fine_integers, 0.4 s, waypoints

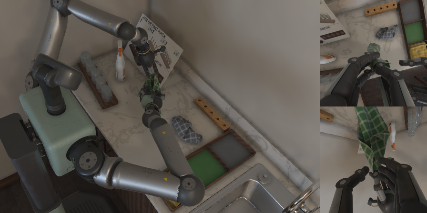R 493 -1 1250, 56 75 -34, -80 60 1, 20, tips 0 -20 145, 23 19 147, 0 18 147, -23 18 147. L 543 76 1286, 29 -10 -95, -33 -94 0, 0, tips 0 2 143, 23 5 144, 0 -12 149, -23 4 144. Base. Camera -118 -777 2320, 42 49 -76, 81 -58 8
49341,-92,125007,-8691,17655,6281,2013,0,-1958,14508,2303,1857,14703,0,1825,14698,-2303,1828,14706,54320,7648,128554,30146,-5140,4672,0,0,249,14349,2303,503,14392,0,-1183,14911,-2303,403,14425,0,0,0

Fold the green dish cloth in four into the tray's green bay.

49530,80,124921,-8700,17655,6287,2089,0,-2011,14488,2303,1849,14707,0,1818,14703,-2303,1821,14710,54329,7656,128562,30146,-5144,4675,7,0,-556,13935,2303,450,14452,0,45,14434,-2303,411,14369,-7,-26,-1
